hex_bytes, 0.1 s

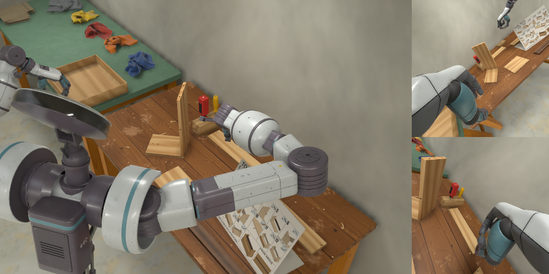R 90 1177 1348, 3 100 8, 34 -8 94, 0, tips 24 46 133, 28 69 135, 9 56 79. L -675 1060 1496, 0 100 0, -92 0 -40, 39, tips 21 -29 153, 30 -87 154, 6 -88 154. Base. Camera 1500, -1 66 75, 100 1 0

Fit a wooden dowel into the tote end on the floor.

8DE794757800800800FFF800800800800800800800800800800800800800800800AC0800800800800800800800800800800800800
